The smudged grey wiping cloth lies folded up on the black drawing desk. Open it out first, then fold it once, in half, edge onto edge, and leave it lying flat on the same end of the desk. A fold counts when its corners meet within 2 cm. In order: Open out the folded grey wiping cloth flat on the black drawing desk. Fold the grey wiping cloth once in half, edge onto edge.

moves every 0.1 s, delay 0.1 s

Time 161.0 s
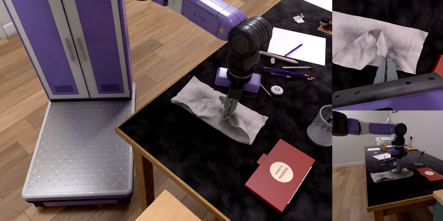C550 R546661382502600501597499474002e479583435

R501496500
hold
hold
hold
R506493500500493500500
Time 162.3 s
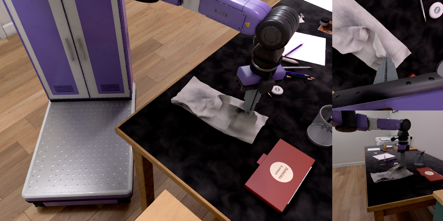C550 R561656382501600501597498525002e485578423

R512505501500483499500
R511507501499484497500
R510510500499484496500
R509513500499484495500
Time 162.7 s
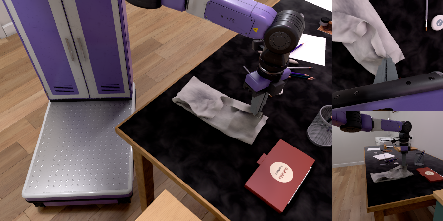C550 R566660382503600501588497548002e486579416

R507515499498484495500
R505517500498484495500
R504517500499486495500
R502510500499491497500
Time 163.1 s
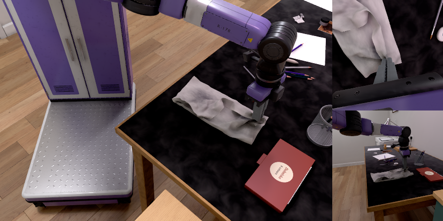C550 R570667382510599500573493568002e485583416

R500502500
hold
hold
R498499500500500500520
R497499499500500500540
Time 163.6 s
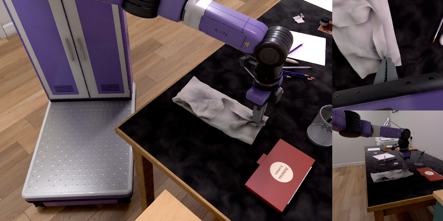C550 R570669382512599500569492572002e484584416

R497499499500500500540
R498498499500500500536
hold
hold
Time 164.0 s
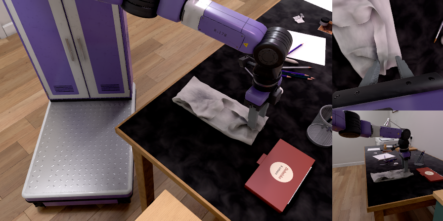C550 R570669381512599500569492572044e484585417

R499499500
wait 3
R498499496500500500503
R497500493500500500503
R499501494500500499503
R503502499500500498495
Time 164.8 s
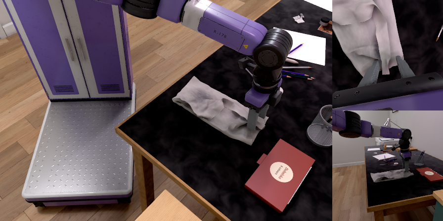C550 R569670380511599500569492572047e484585416

R506500504500500497500
R507498508500500497500
R508496509500500497500
R508495509500500497500
